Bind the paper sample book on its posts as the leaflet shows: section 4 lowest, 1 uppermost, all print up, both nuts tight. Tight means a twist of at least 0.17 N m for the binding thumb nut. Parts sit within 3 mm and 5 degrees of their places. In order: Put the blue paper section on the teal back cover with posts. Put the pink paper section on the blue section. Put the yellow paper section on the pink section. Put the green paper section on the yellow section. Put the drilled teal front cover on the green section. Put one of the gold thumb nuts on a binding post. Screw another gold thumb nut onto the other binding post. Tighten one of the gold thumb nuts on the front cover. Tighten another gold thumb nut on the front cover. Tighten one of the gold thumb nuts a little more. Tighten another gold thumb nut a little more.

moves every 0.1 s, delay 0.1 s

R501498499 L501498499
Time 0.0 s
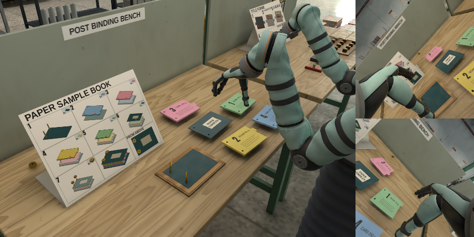C533 R592610533500600500425500566081t513490603i518589604m503590605e655617491 L539605440500600500575500434080t513510603i518411604m503410605e585622399

hold
Re497502501 Le501501506
Le502502508
hold
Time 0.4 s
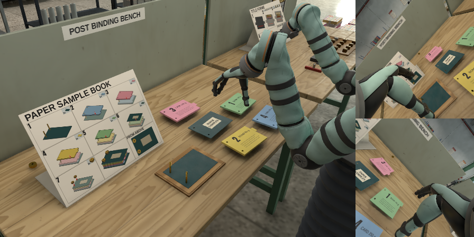C533 R592611533500600500425500566081t513490603i518589604m503590605e654617491 L539605440500600500575500434080t513510603i518411604m503410605e586622400

hold
hold
hold
Ri500501500
Rt500495498i500506497m500503498 L500499499
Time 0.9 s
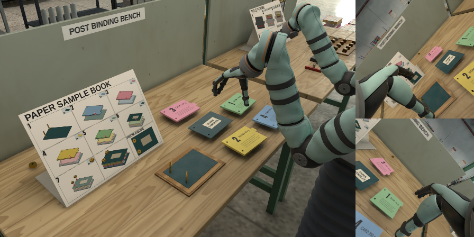C533 R592610533500600500425500566081t513490603i518589604m503590605e653618491 L539605440500600500575500434080t513510603i518411604m503410605e586623401

Rt499488494i500513493m500510495
Rt500483489i500518488m500512492
Rt500484488i500517487m500517488
Rt500491492i500509492m500513490
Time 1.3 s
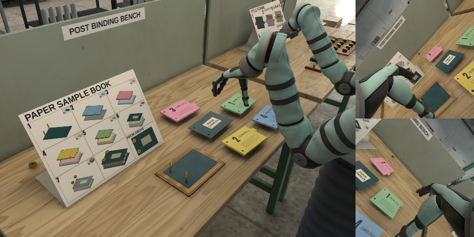C533 R592610533500600500425500566081t512479598i518600599m503598601e654618491 L539605441500600500575500434080t513510603i518411604m503410605e586623401

Rt500495495i500505495
hold
hold
Ri500501499 B499502500
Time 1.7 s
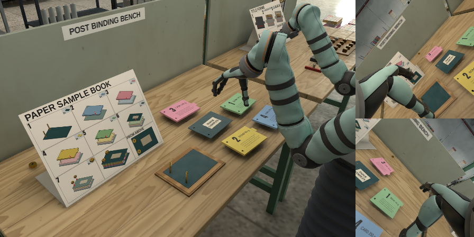C533 R592610533500600500425500566081t512469589i518609590m503611591e654618491 L539605440500600500575500434080t513510603i518411604m503410605e586623401

B497512501
B493527502
B489540502
B486547503
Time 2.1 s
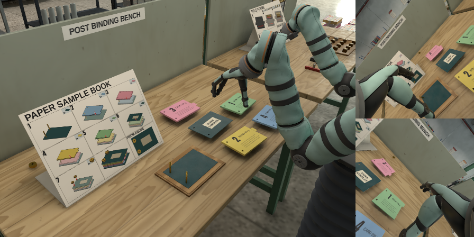C533 R590611530500600499425501566081t513469589i518610590m503611591e650618485 L538605437500600499575499434080t513510603i518411604m503410605e583623395

B486550503
B487547503
R503501505 B489538503
B493524502
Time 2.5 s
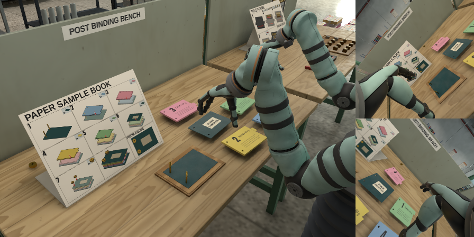C533 R578610505500600500424500565081t513469589i518610590m503611591e640618466 L526606412500600500576500435080t513510603i518411604m503410605e574623375

B497510500
hold
hold
hold
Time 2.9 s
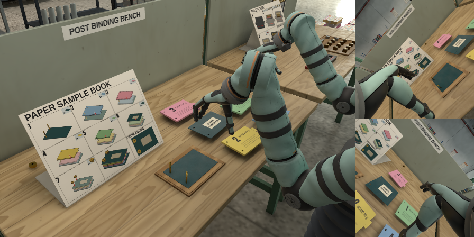C533 R575610501500600500424500565081t513469589i518610590m503611591e638618460 L524605408500600500576500435080t513510603i518411604m503410605e571623369

hold
hold
hold
hold
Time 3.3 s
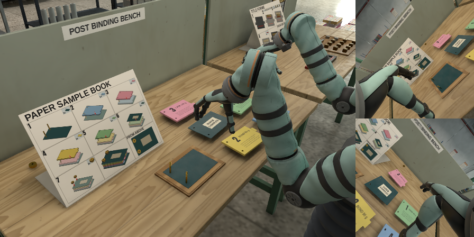C533 R576610501500600500424500565081t513469589i518610590m503611591e638618460 L524605408500600500576500435080t513510603i518411604m503410605e571623369

hold
hold
R498496498501500501500
R491491494503499502500e500496506
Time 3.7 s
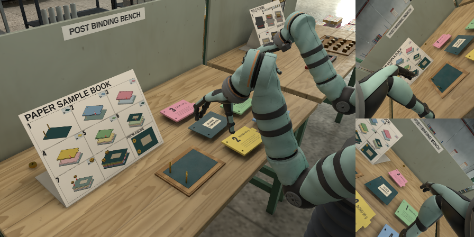C533 R575611501500600500424500565081t513469589i518610590m503611591e638618460 L524605408500600500576500435080t513510603i518411604m503410605e571623369

R482485491505497503500e500492512
R475480487506496505500e499489517
R470479482508495507500e500486521
R465480477509494508500e501482525
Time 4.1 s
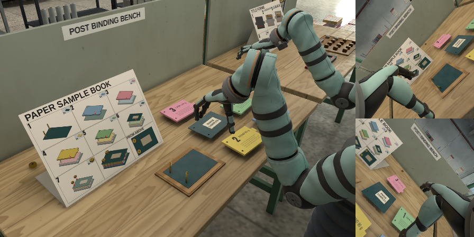C533 R568605498495600507422492562081t513469589i518610590m503611591e637615464 L524605408500600500576500435080t513510603i518411604m503410605e571623369

R464483472509492508500e502477528
R466491468509490507500e504473530
R471502468508490506500e506470531
R478515472506490505500e509466532
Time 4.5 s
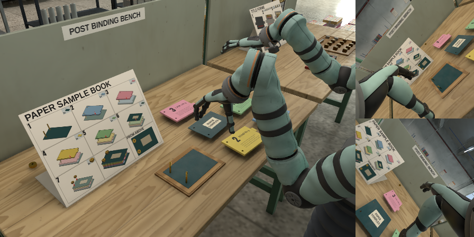C533 R551599487484597520417476550081t513469589i518610589m503611591e637605476 L524605408500600500576500435080t513510603i518411604m503410605e571623369

R488528479504490502500e512463532
R499538491503491499500e515460530
R511546504500494497500e518458527
R524550518497497494500e521458524
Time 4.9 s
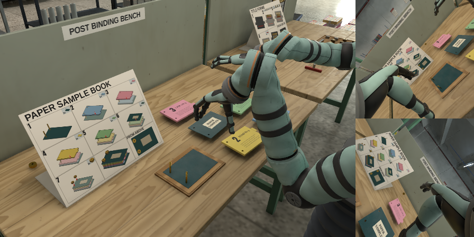C533 R545611478478594526412469536081t513469589i518610589m503611591e642589489 L524605408500600500576500435080t513510603i518411604m503410605e571623369

R536550529496500492500e524458521
R547547538494503492500e525460517
R554540543492506492500e526462513
R558533543492508492500e525466509
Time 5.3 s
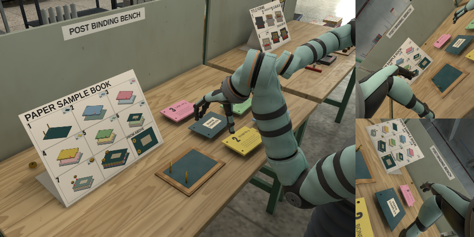C533 R560633490488597522409480537081t513469589i518610589m503611591e652571498 L524605408500600500576500435080t513510603i518411604m503410605e571623369

R558526540492510493500e523470506
R555519534492511493500e520475503
R550513528493510494500e518480502 Le499500500
R541508521495508496500e514484501
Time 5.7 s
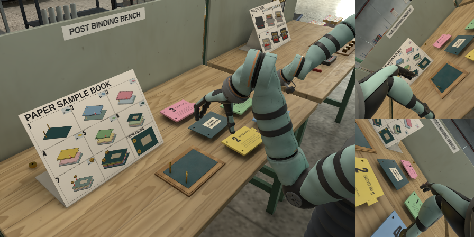C533 R586646508500600510414495551081t513469589i518610589m503611591e664558501 L524605408500600500576500435080t513510603i518411604m503410605e571623368

R530506513496506497500e509490500 Le499501501
R517502507497504498500e505493500
R507498502e500496500 Le497499495
hold
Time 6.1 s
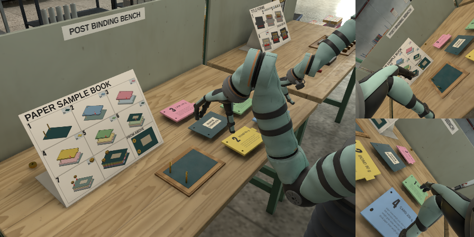C533 R600649515504600503420501560081t513469589i518610589m503611591e669553501 L524605408500600500576500435080t513510603i518411604m503410605e572623370

hold
hold
R500499499
hold
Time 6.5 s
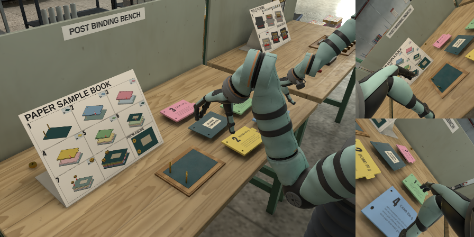C533 R600650515505600503420502560081t513469589i518610589m503611591e669553501 L524605408500600500576500435080t513510603i518411604m503410605e571623369

R500502498
R500512498
R500521498
R500524498501501500500
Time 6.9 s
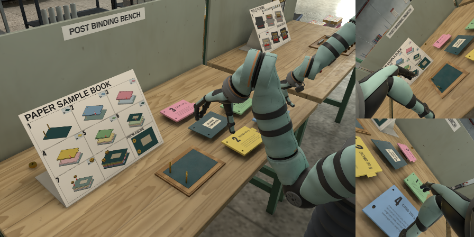C533 R600654515505600503420502560081t513469589i518610589m503611591e669555501 L524605408500600500576500435080t513510603i518411604m503410605e571623369

R500523498
R500516499
R500508499
R501503498
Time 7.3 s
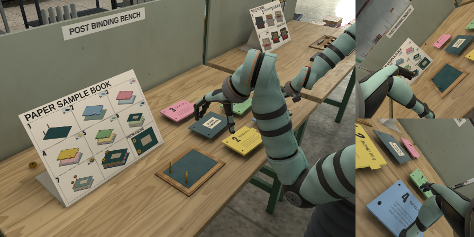C533 R600663515505600503420502560081t513469589i518610589m503611591e667564501 L524605408500600500576500435080t513510603i518411604m503410605e571623369

hold
hold
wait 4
R500497498
R500496497
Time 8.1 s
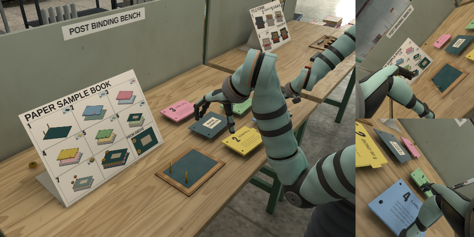C533 R600664514505600503420502560081t513469589i518610589m503611591e667565501 L524605408500600500576500435080t513510603i518411604m503410605e571623369

hold
hold
R500500499
R500507500
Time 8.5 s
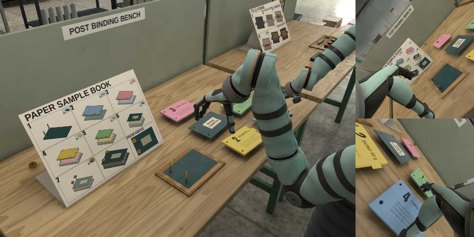C533 R600663514505600503420502560081t513469589i518610589m503611591e667564501 L524605408500600500576500435080t513510603i518411604m503410605e571623369

R500513500500500501500
R501513500e495512498
R501510500
R501505499500499500500
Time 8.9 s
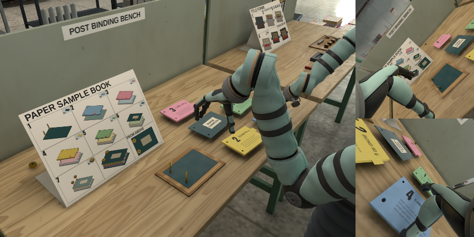C533 R600669514504600503420501560081t513469589i518610589m503611591e666568500 L524605408500600500576500435080t513510603i518411604m503410605e571623369

hold
hold
R500498499
Rt500503502i500497502m500497502
Rt500505504i500495504m500495504
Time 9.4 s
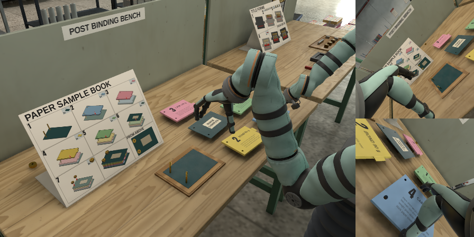C533 R600670515504600503420501560081t513469589i518610590m503611591e665569500 L524605408500600500576500435080t513510603i518411604m503410605e571623368

Rt500504504m500495504
Rt500503503i500496503m500495504
Ri500496504m500495504
Rt500502501i500496503m500495503
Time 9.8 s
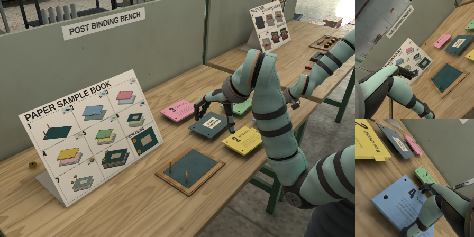C533 R600670515504600503420501560081t513474593i518605594m503605596e665569500 L524605408500600500576500435080t513510603i518411604m503410605e571623368

Rt500502501i500495503m500495503
Rt500503502i500494504m500501500
Rm500502499
Rt500502502i500502499
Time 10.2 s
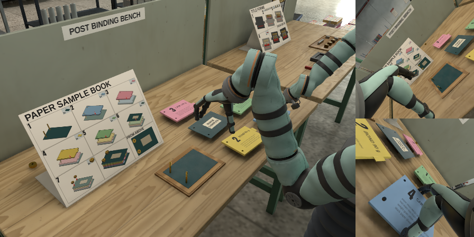C533 R600670515504600503420501560081t513476595i518600598m503602598e665569500 L524605408500600500576500435080t513510603i518411604m503410605e571623368

Rt500503502
Rt500504503
Rt500504502i500501499
Rt500504502
hold
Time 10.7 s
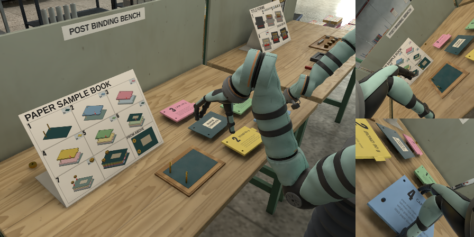C533 R600670515504600503420501560081t513481599i518602596m503603597e665569500 L524605408500600500576500435080t513510603i518411604m503410605e571623368

Rt500501500i500498501m500499500
Rt500502501i500496502m500498501
Rt500507502i500493503m500496501
Rt500509503i500493503m500496501
Rm500497501
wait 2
Rt501508503i500494503m500498501
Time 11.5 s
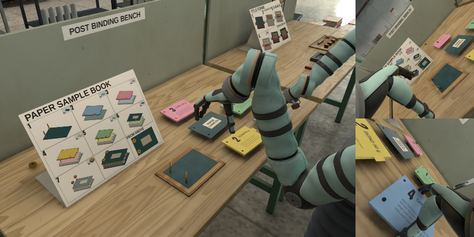C533 R600670515504600503420501560081t513484600i518599598m503599598e665569500 L524605408500600500576500435080t513510603i518411604m503410605e571623368

R500497499
R500495499i499493503m500497501
R500489499
R499482498
R492475492t499509503i500493503m500498501
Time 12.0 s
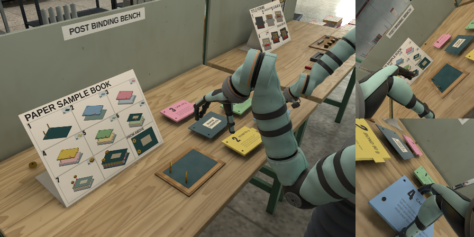C533 R600669515504600503420501560081t513484600i518598598m503599599e666568500 L524605408500600500576500435080t513510603i518411604m503410605e571623368

R483472484
R473480475500501500500
R464491469e467501497
R459496466500501500500e460506494
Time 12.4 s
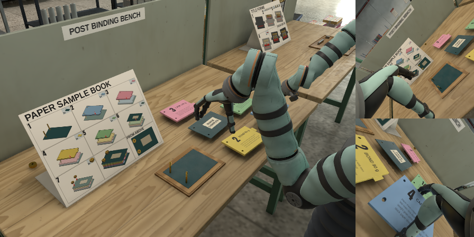C533 R593659508504600503420501560081t512484600i518598598m503599599e662563501 L524605408500600500576500435080t513510603i518411604m503410605e571623368

R459498465500501500500e460509491
R460498465500501500500e460511488
R460498464500501500500e461510486
R461498465500501500500e461510483
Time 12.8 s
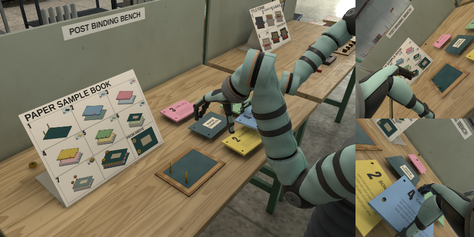C533 R574659494504600503421502562081t512484600i518598598m503599599e645566497 L524605408500600500576500435080t513510603i518411604m503410605e571623369

R461498465e462510480
R460498465500501501500e463509477
R460498465e463510474
R460498466500501501500t501509503m500497501e465510471
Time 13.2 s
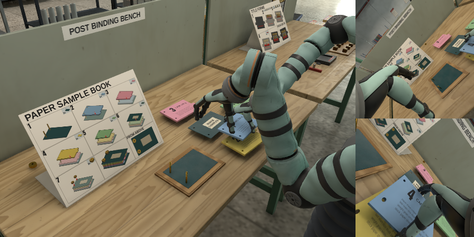C533 R556659479504600502422502563081t512485600i518598598m503599599e627570489 L524605408500600500576500435080t513510603i518411604m503410605e571623369

R460498466e466510467
R461498465e468511464
R461498465500501501500e470512460
R461498467e472513456
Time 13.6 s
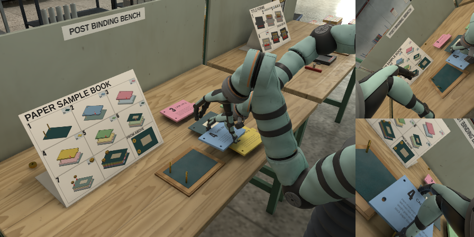C533 R538659464504600502423502564081t513484600i518598598m503599599e612574474 L524605408500600500576500435080t513510603i518411604m503410605e571623369

R463497469501501501500e476513453
R468498473e481513453
R473498477e487515455
R481498483e492514461
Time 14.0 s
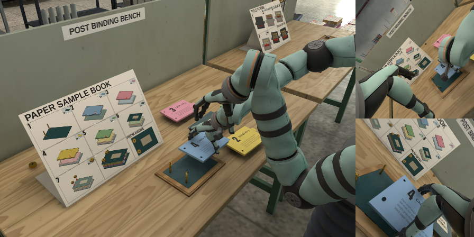C533 R521659450505600502424502565081t513484600i518598598m503599599e601580454 L524606407500600500576500435080t513510603i518411604m503410605e571623369

R488498489500500501500e495510468
R494498495
hold
hold
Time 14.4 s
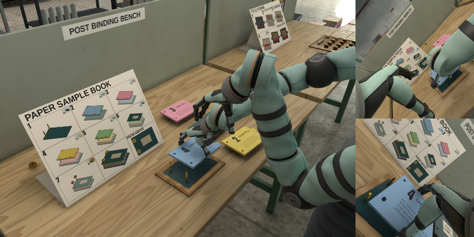C533 R515659444505600501424503565081t513484600i518598598m503599599e598584440 L524605407500600500576500435080t513510603i518411604m503410605e571623369

hold
hold
hold
hold
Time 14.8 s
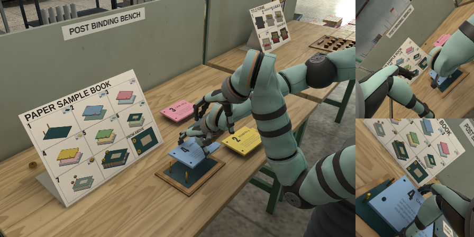C533 R514659445504600502424502565081t513484600i518598598m503599599e598584440 L524605407500600500576500435080t513510603i518411604m503410605e571623369

hold
R503498501
R504498501
hold
hold
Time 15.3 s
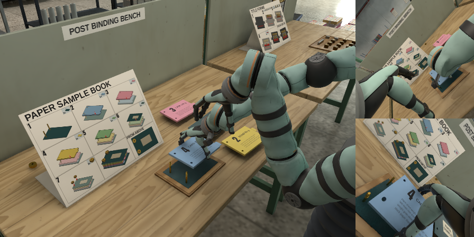C533 R515659445504600502424502565081t513484600i518598598m503599599e598584441 L524606407500600500576500435080t513510603i518411604m503410605e571623369

hold
R498498494501501500500
R495499491502501500500
R498499493
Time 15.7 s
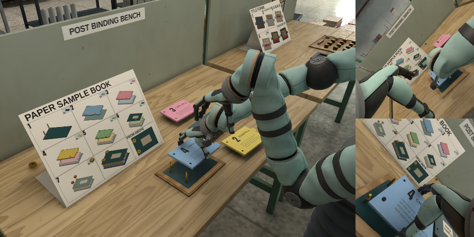C533 R514659444504600502425501566081t513484600i518598598m503599599e598585439 L524606408500600500576500435080t513510603i518411604m503410605e571623369

hold
hold
hold
hold
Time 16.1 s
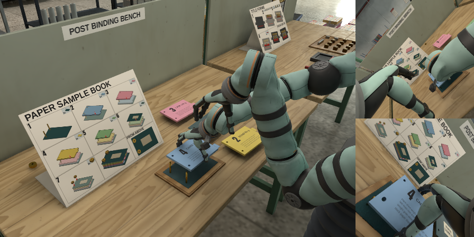C533 R513659442504600503425501566081t513484600i518598598m503599599e598585433 L524606407500600500576500435080t513510603i518411604m503410605e571623369

hold
R504493502
R507488506499499500500
R509487508
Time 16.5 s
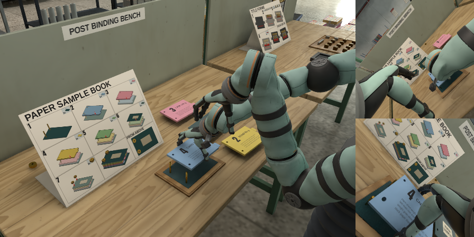C533 R514658443504600503425501566081t513484600i518598598m503599599e598585436 L524605407500600500576500435080t513510603i518411604m503410605e571623369

R508488507498500501500
R506492504
hold
hold
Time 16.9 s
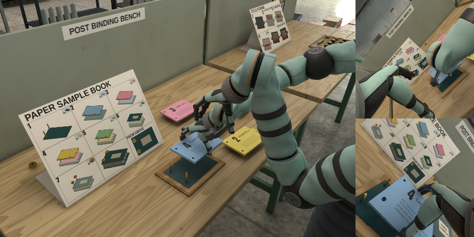C533 R516655445503600501424501565081t513484600i518598598m503599599e599581448 L524605408500600500576500435080t513510603i518411604m503410605e571623369

hold
Rt499510503
L501495502500501501500
L502488508501503504500
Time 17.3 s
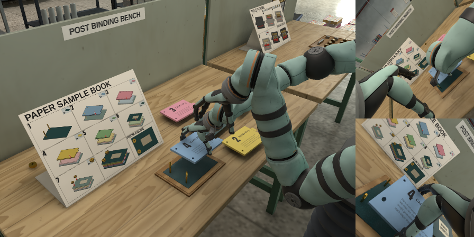C533 R516655445503600501424502566081t513484600i518598598m503599599e599581448 L524605407500600500576500435080t513510603i518411604m503410605e571623369

L503478516503506508500e480494497
L504469523504509511500e469490496
L507463529504511514500e461484496
L513459533503514516500e454477495
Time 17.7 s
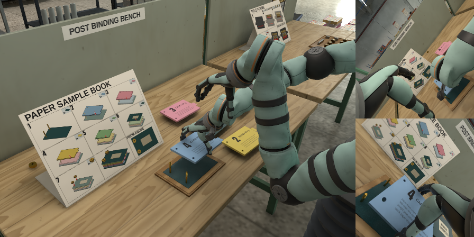C533 R516655445503600501424502565081t512485600i518598598m503599599e599581448 L524595416487599504568512427080t513510603i518411604m503410605e564620369

L518459534502516518500e448469493
L522464532500517519500e444460490
L522472527496517518500e443450486
Rt501510503 L517483519493515517500e445439482
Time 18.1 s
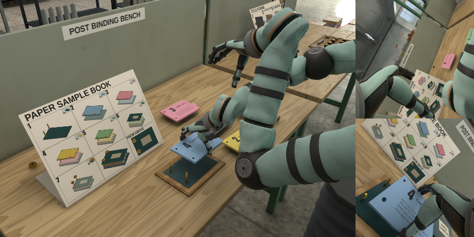C533 R516655445503600501424502566081t512485600i518598598m503599599e599581448 L531579431461591511543528414080t513510603i518411604m503410605e543606367

L507494510490511515500e449431475
L492503498487505512500e457424470
L475506485486499509500e468420463
L459505471486492505500e479421456
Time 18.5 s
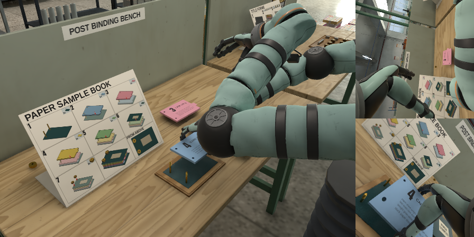C533 R516655445503600501424502566081t513485600i518598598m503599599e599581448 L529578433442581501526520406080t513510603i518411604m503410605e521577358

L447501456489484500500e490423448
L442496443494478496500e501431441
L442490433499474494500e512439440
L448488427504472491500e520451439
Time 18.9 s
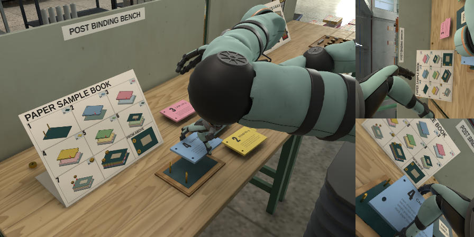C533 R516655445503600501424502566081t513485600i518598598m503599599e599581448 L505578411446580475551507414080t513510603i518411604m503410605e515543335

L457489425509471489500e525466439
L467490428513471488500e527479443
L477495434516473488500e528490448
L485500443518476488500e527499455
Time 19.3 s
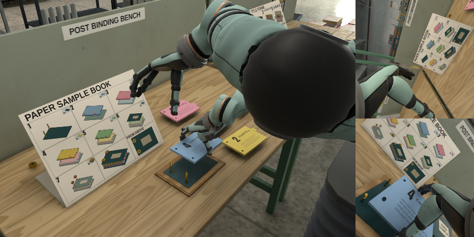C533 R516655445503600501424502566081t513485600i518598598m503599599e599581448 L487575379473592471583507445080t513510603i518411604m503410605e526527308

L491503453517480489500e524505463
L496505464516484490500e520508471
L500505474514487492500
L501504482510490495500
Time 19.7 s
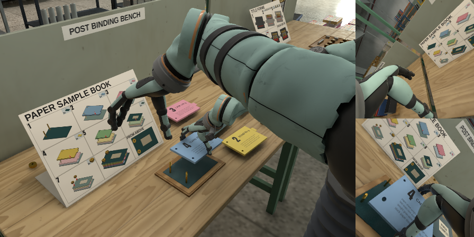C533 R516655445503600501424502566081t513485600i518598598m503599599e599581448 L484578360495600493596503472080t513510603i518411604m503410605e537529289

L502503490506494497500
L502500496502498498500
hold
hold
